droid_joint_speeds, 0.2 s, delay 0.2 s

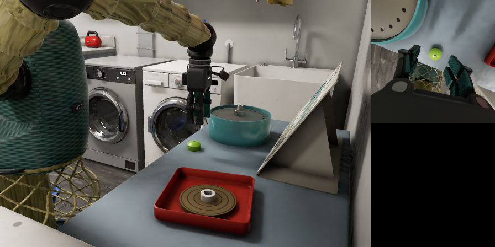R joints 118 25 73 115 -69 -76 83, 597 51 107, 1 0 -100, 0 -100 0, 67. Torso joints 455. Camera 840 -811 379, -30 90 -32, 95 32 2

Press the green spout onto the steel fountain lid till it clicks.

[-0.04, 0.01, -0.03, 0.03, -0.06, 0.04, 0.02, 0.43, -0.002]
